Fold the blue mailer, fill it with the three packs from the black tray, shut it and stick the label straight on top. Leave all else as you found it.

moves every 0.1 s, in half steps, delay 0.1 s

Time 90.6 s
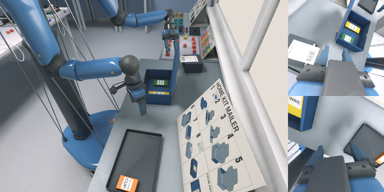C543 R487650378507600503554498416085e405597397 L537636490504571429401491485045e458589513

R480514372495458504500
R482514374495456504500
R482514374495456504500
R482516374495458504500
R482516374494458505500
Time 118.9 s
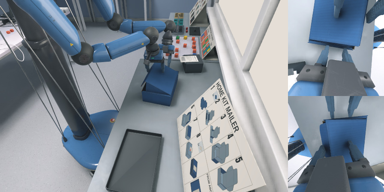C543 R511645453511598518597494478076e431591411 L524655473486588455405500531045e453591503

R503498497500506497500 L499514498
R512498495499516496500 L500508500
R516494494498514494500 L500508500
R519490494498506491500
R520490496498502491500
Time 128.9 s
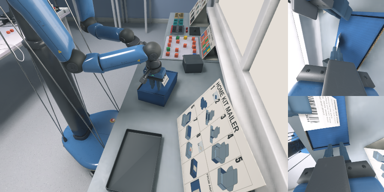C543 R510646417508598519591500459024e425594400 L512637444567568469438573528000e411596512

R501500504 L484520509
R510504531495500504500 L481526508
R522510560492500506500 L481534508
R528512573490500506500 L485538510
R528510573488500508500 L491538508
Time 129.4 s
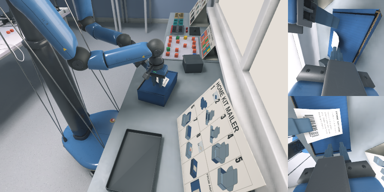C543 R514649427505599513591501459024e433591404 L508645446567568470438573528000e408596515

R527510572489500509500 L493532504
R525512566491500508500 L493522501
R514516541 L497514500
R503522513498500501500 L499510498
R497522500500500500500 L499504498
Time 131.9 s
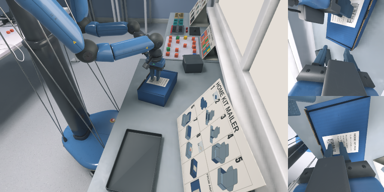C543 R509654445500600506591503459024e436589412 L517640474557577470430564532056e403595508

R503514500 L576486561505502522500
L573484561505504522500
R500506500 L564484556505502522500
L539488533503500513500
L512496511
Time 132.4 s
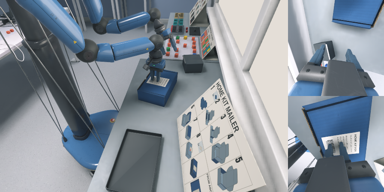C543 R510655445499600506591503458024e436589412 L536636490539588472420548536070e434596504

hold
L500500500
hold
R500508500
hold
R500494500
R499474498500500500540
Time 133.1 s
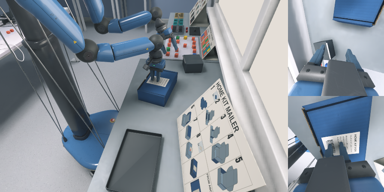C543 R510655445499600506591503459024e436589412 L536636491539588473420547536070e434596504

R490448479500500500540
R476436457502500499540
R461450439503500495538
R450468427502498490500
R447478422502498487500
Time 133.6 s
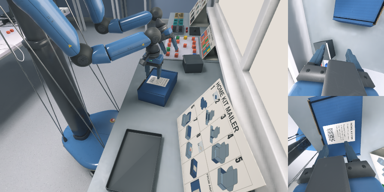C543 R504642434503600507591501459068e424594405 L537636491539588472420547536070e434596504

R447482422502500487500
R445484423502500487500
R445482423502500487500
R447482422501500489500
R447482422501500489500
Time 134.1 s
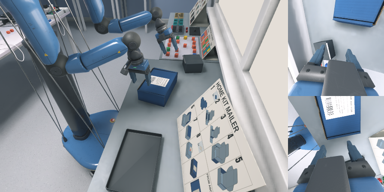C543 R489637413515598510591490459070e400597398 L537636491539588472420547536070e434596504

R444482422502498487500
R449484428502498487500
R468490456
hold
hold
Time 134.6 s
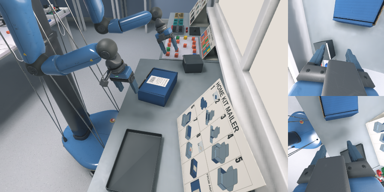C543 R477633397524596513590483460070e386596400 L536636491539588472420547536070e434596504

R503500500
hold
hold
hold
R499498498
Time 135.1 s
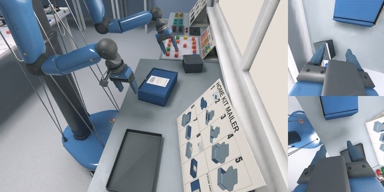C543 R477633397524596512590483460070e387596400 L536636491539588473420547536070e434596504

hold
hold
hold
hold
hold
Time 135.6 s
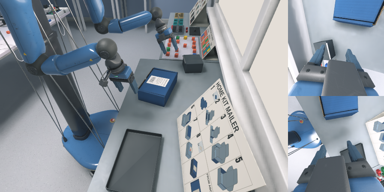C543 R477633396524596512590483460070e387596400 L537636491539588473420547536070e434596504

hold
hold
hold
hold
hold
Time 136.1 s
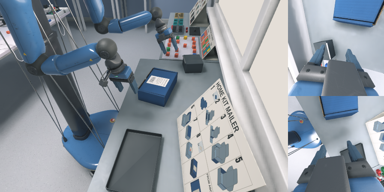C543 R477633396524596512590483460070e387596400 L536636491539588473420547536070e434596504

hold
hold
hold
hold
hold
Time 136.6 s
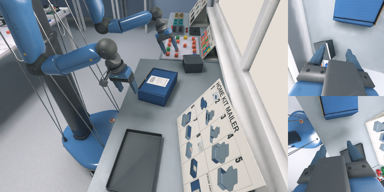C543 R477633396524596512590483460070e387596400 L536636491539588473420547536070e434596504

done
